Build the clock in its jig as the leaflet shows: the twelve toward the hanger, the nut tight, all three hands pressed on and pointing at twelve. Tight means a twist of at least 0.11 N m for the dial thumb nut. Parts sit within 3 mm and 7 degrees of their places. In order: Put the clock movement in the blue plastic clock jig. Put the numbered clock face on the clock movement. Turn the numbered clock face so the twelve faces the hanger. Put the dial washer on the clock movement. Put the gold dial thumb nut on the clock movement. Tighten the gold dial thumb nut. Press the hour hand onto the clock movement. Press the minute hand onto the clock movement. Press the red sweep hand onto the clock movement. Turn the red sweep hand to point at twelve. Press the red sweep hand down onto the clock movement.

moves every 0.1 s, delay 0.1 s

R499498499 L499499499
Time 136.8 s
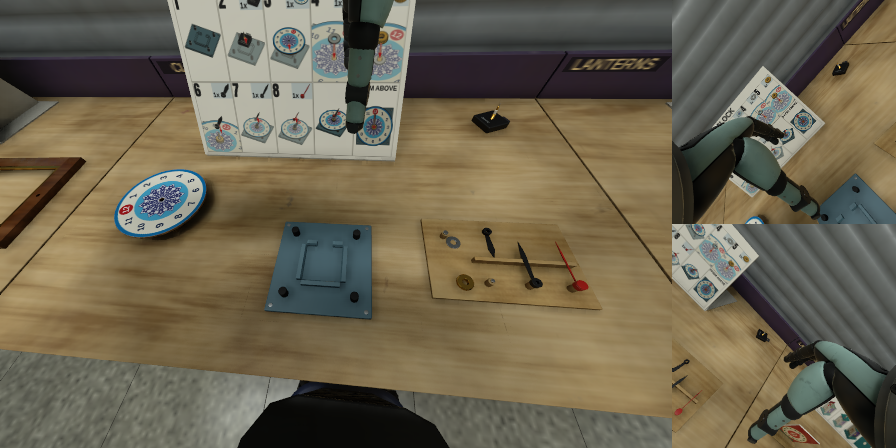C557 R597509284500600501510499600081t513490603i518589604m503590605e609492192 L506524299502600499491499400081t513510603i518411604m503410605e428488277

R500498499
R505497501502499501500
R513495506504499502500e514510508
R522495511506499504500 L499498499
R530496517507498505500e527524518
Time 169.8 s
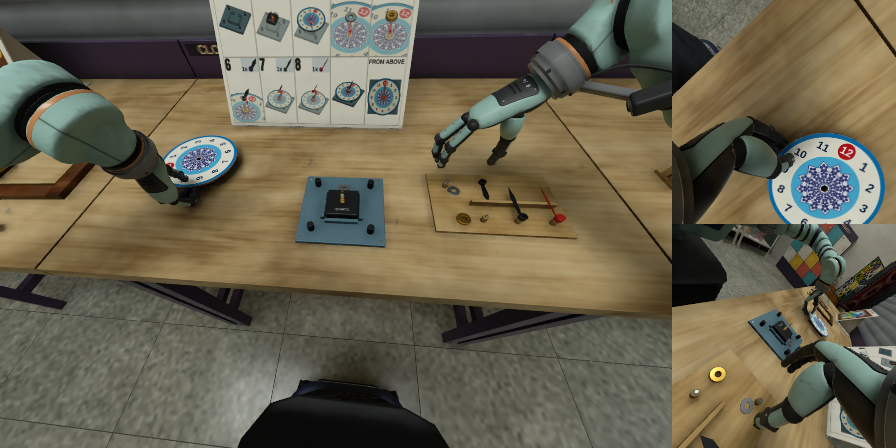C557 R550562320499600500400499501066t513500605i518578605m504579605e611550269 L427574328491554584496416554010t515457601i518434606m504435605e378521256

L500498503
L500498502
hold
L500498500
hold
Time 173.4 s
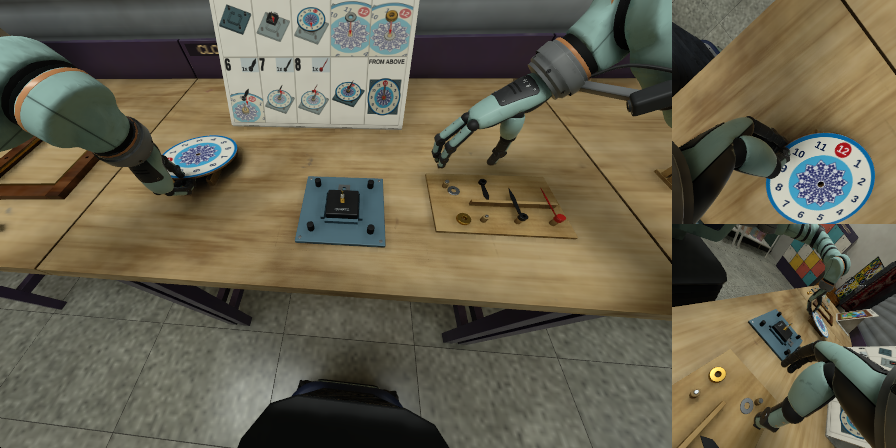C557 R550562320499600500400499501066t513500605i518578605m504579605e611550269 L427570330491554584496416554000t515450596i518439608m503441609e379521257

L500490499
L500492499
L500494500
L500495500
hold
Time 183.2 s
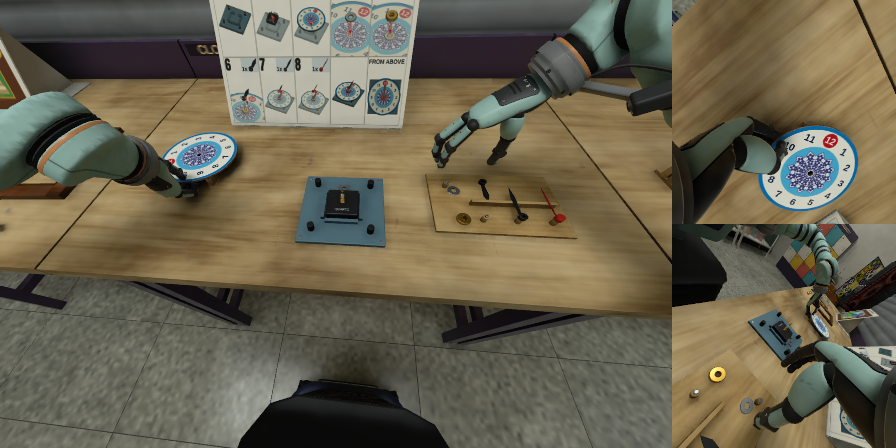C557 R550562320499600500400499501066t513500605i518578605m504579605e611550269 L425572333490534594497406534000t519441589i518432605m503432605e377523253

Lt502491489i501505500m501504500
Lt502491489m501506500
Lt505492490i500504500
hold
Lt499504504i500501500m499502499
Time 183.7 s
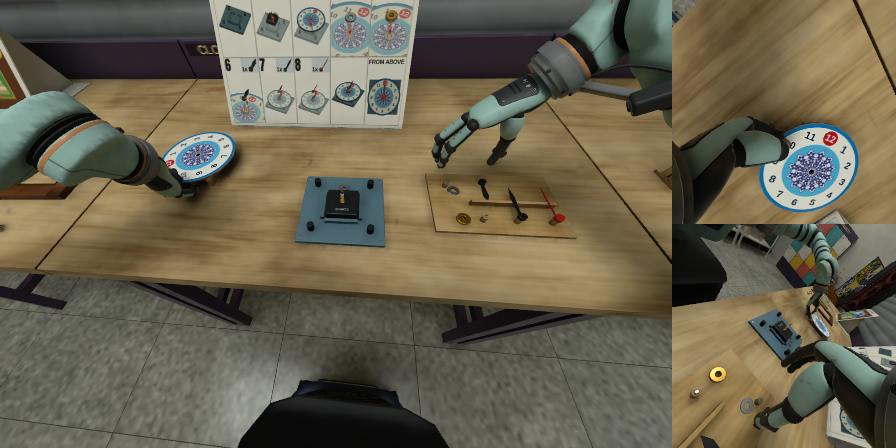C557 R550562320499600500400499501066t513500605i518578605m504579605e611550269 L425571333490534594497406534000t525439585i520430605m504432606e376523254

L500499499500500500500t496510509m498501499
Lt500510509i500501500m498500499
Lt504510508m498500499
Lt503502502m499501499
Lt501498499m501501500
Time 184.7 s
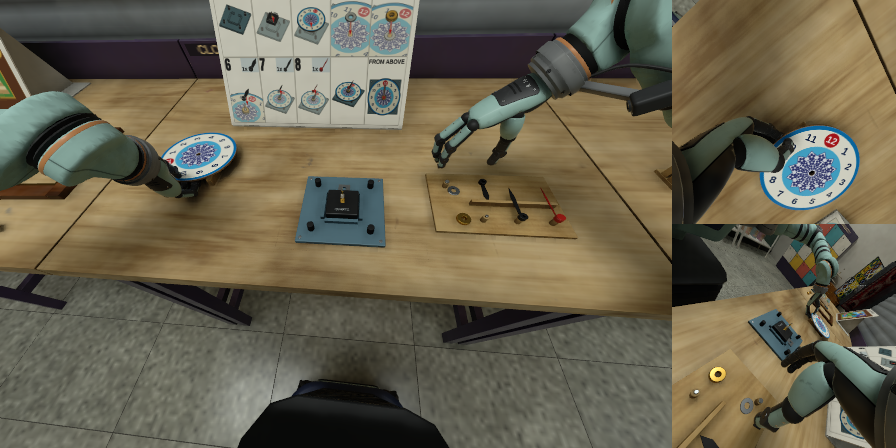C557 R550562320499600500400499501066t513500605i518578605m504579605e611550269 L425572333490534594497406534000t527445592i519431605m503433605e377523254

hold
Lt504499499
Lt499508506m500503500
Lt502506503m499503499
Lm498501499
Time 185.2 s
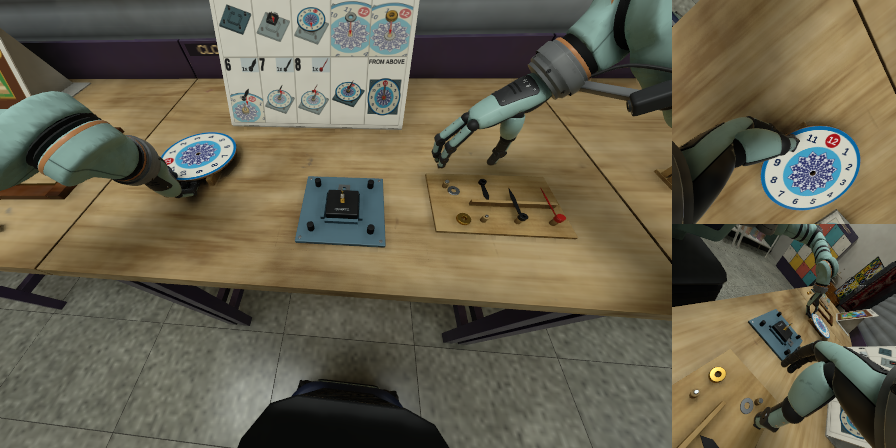C557 R550562320499600500400499501066t513500605i518578605m504579605e611550269 L425572333490534594497406534002t534447594i519431605m504434606e377523254

Lt502504502m499500499
Lt502504502m500499500
Lm501499500
Lt501506502
Lt497505503
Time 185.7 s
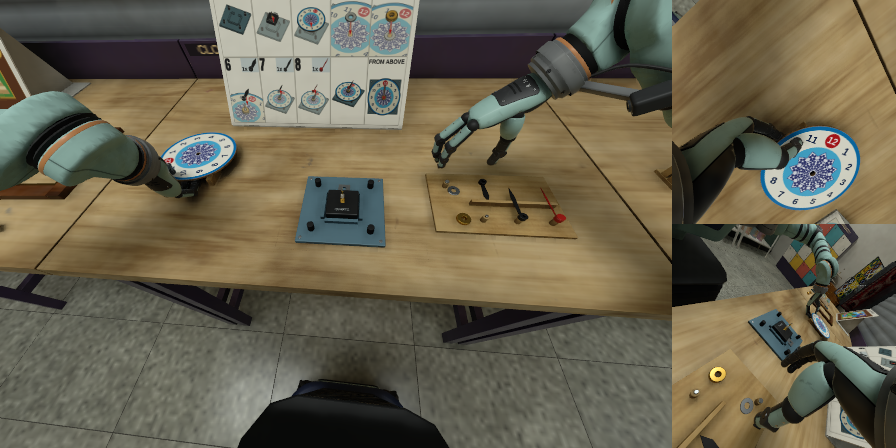C557 R550562320499600500400499501066t513500605i518578605m504579605e611550269 L425572333490534594497406534008t537453596i519431605m503434605e377523254

hold
Lt496502502
Lt497501501
Lt497500501
Lt497500501
Lt492491495
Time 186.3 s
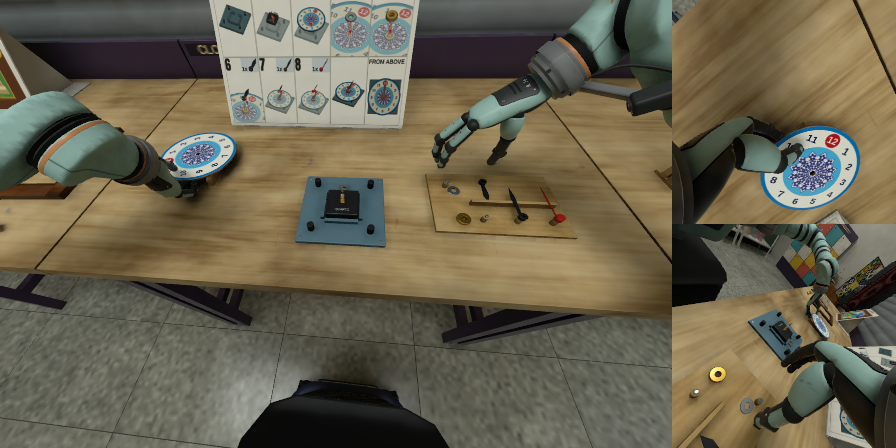C557 R550562320499600500400499501066t513500605i518578605m504579605e611550269 L425572333490534594497406534012t532457599i519431605m504433605e377523254

Lt492489494
Lt493490494
Lt494493495
Lt495496497
hold
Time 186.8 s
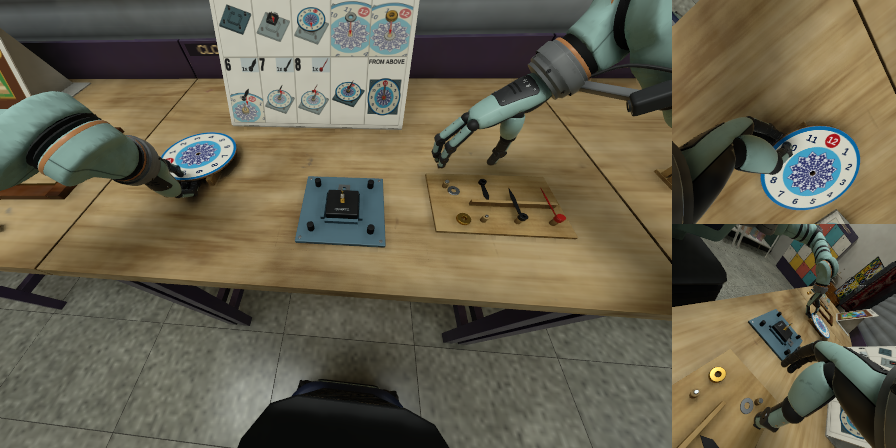C557 R550562320499600500400499501066t513500605i518578605m504579605e611550269 L425572333490534594497406534001t522446593i519431605m504433605e377523254

Lt496497498
Lt496497498m500502500
hold
Lt499499500m499503499
Lt501500501m499504499
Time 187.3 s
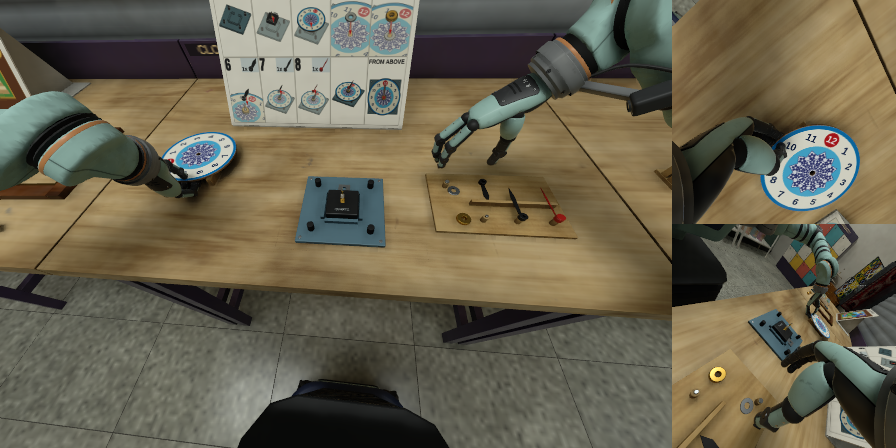C557 R550562320499600500400499501066t513500605i518578605m504579605e611550269 L425572333490534594497406534000t515443591i520431605m504433606e377523254

Lt504500501
Lt504501501m501504499
Lt502500499m501500500
Lt501500498m502499500
Lt500500498m502498501
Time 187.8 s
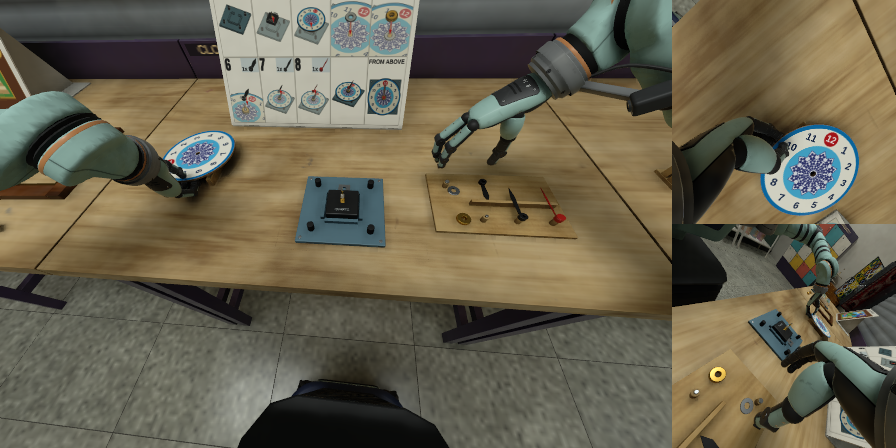C557 R550562320499600500400499501066t513500605i518578605m504579605e611550269 L425572333490534594497406534000t519444593i520431605m503434605e377523254

Lt499500498
Lt498500500m499501500
Lt499500500
Lt500500501
Li498506500m499503499
Li498508500m499505499
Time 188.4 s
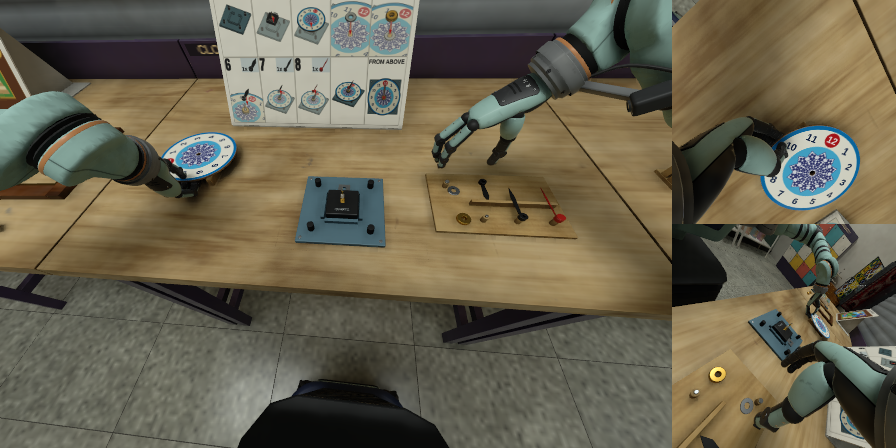C557 R550562320499600500400499501066t513500605i518578605m504579605e611550269 L425572333490534594497406534000t517444591i519431605m504432606e377523254

Lt501499500m499507498
Li499509500m500507499
Lt501497500i499510499
Lt501495498i499512498m501502500
Lt501493497i500512498m502499500
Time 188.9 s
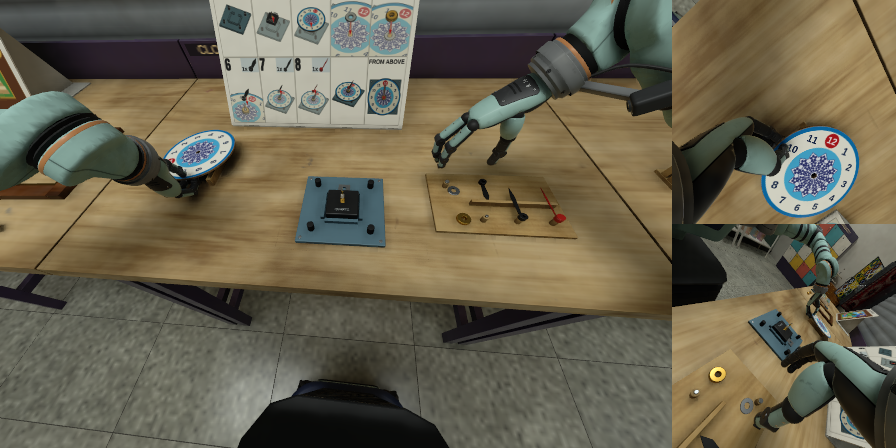C557 R550562320499600500400499501066t513500605i518578605m504579605e611550269 L425572333490534594497406534000t518446594i517437606m503437605e377523254

Lm502497500
hold
Lt500498496m499499500
Lm497501500
Lm498501500
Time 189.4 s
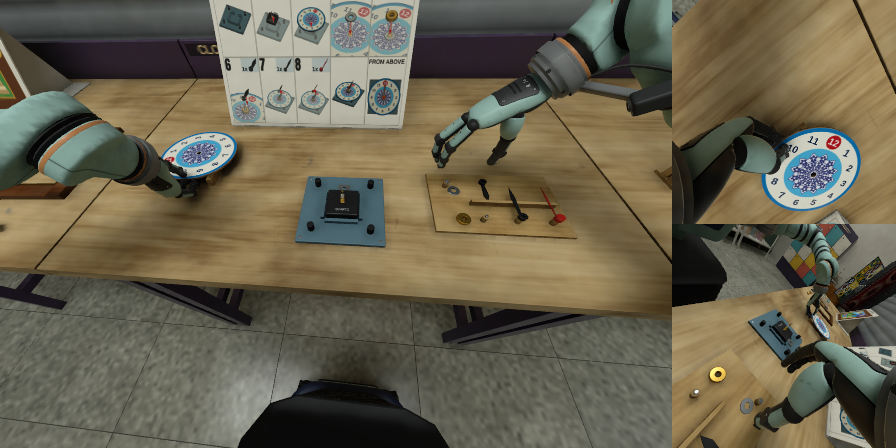C557 R550562320499600500400499501066t513500605i518578605m504579605e611550269 L425572333490534594497406534000t517446594i518437606m504434605e377523254

Li500508498
Lt501496496i500506499m501500500
L500496499t501497496i500504499
L500494499
L500493499
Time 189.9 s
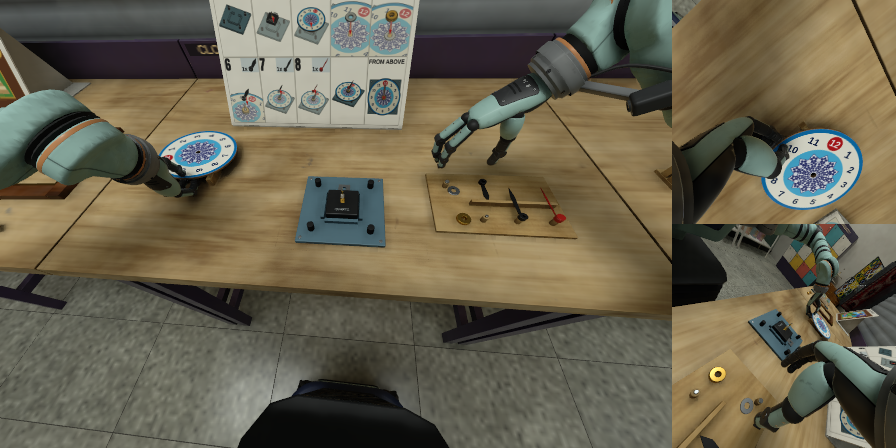C557 R550562320499600500400499501066t513500605i518578605m504579605e611550269 L425571333490534594497406534000t517447592i518437606m503435605e377523253

L500493498
L500493499i500504499
L501493500t501498497
L501495499
L500497499t501498497i500504500
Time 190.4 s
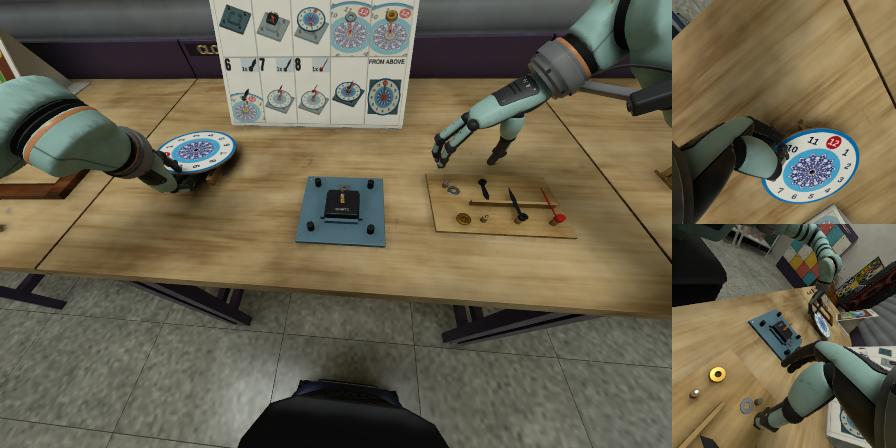C557 R550562320499600500400499501066t513500605i518578605m504579605e611550269 L425568333490534594497406534000t518447591i519437605m503434605e377522253

Lt501498497i500503500
Lt500498496i500503499
Lm500503500
hold
Lm500504500
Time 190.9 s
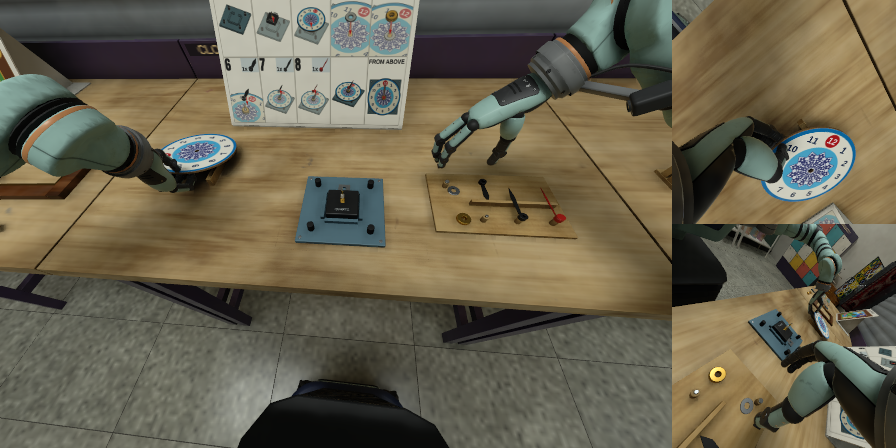C557 R550562320499600500400499501066t513500605i518578605m504579605e611550269 L425568333490534594497406534000t518448589i519437605m503435605e377522253

Lt500499497m500505499
Li500502499m500506499
Lt501499497
hold
hold
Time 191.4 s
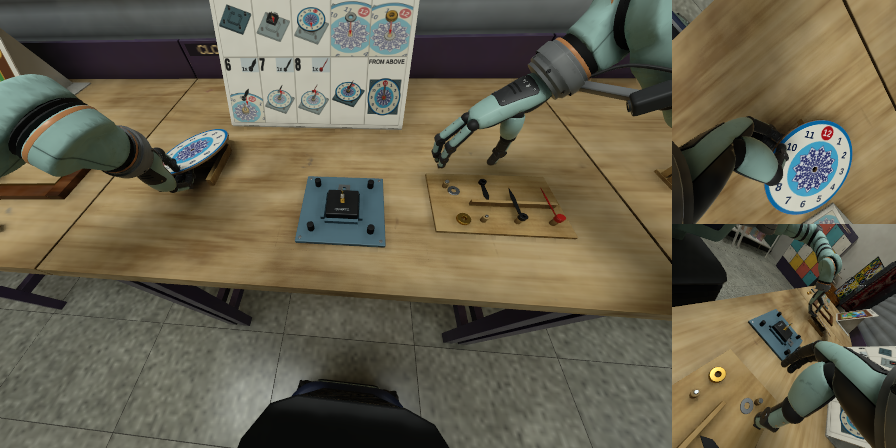C557 R550562320499600500400499501066t513500605i518578605m504579605e611550269 L425568333490534594497406534000t518448588i519437604m503440605e377522253

hold
hold
L500496499
L501494498
L501493498
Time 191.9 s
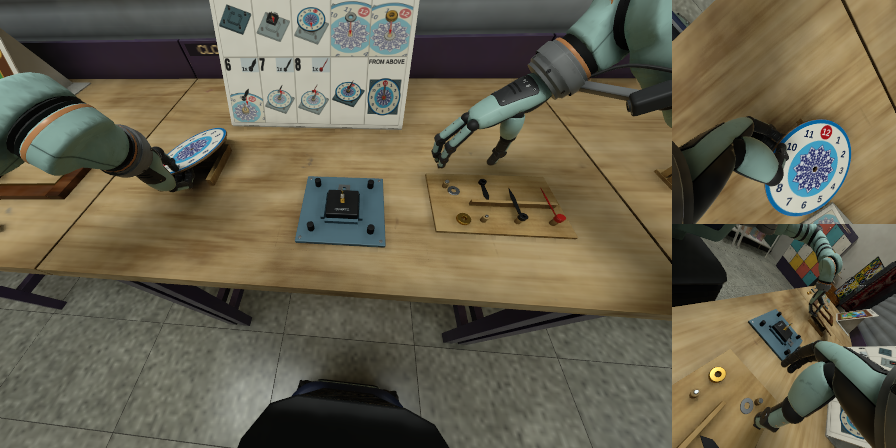C557 R550562320499600500400499501066t513500605i518578605m504579605e611550269 L425568333490534594497406534000t518449587i519437604m503441605e377522253

L501493499
L500494499
L500494499
hold
hold
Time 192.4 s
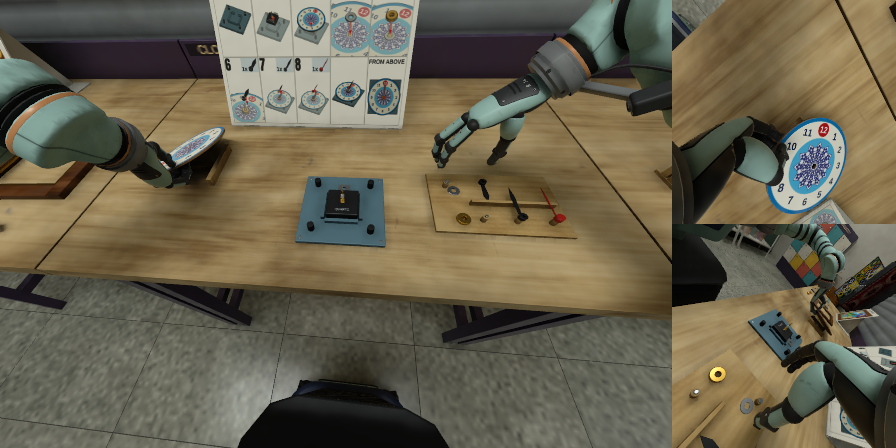C557 R550562320499600500400499501066t513500605i518578605m504579605e611550269 L425565333490534594497406534000t518449587i519436604m503441605e377522253

hold
L501500499
L501501499
L501502498
L500502498
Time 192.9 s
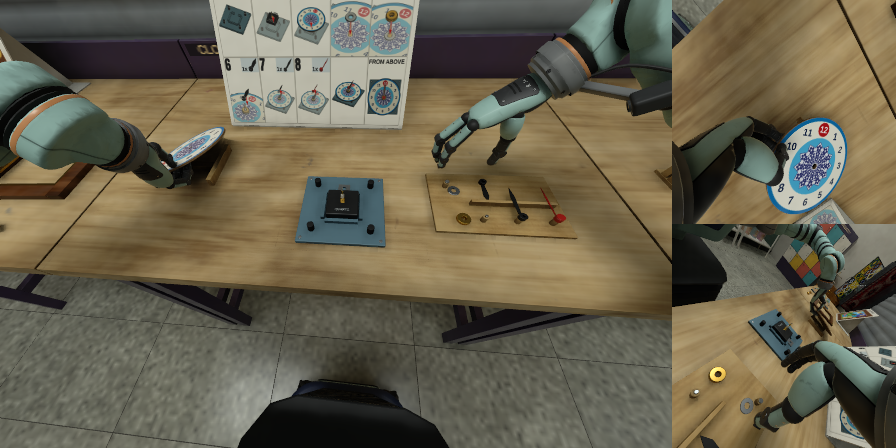C557 R550562320499600500400499501066t513500605i518578605m504579605e611550269 L425566333490534594497406534000t518449587i519436604m503441605e377522253

L500503498
L501505498
L501506498
L500506499
L500505499m500496501
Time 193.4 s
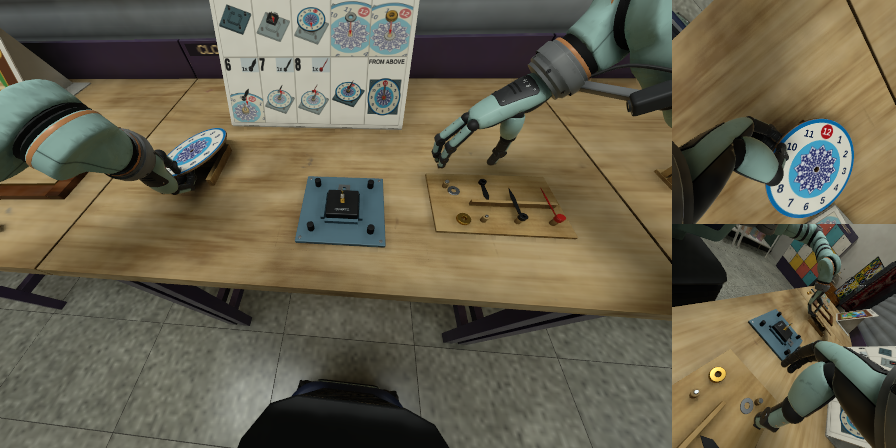C557 R550562320499600500400499501066t513500605i518578605m504579605e611550269 L425569333490534594497406534000t518448587i519437604m503441605e377522253

L500504498t499499498m500493501
L501502498t499499497m500491500
L501500499
L500499499t500500498m500501500
L500499499t501499497i500502499m500504500
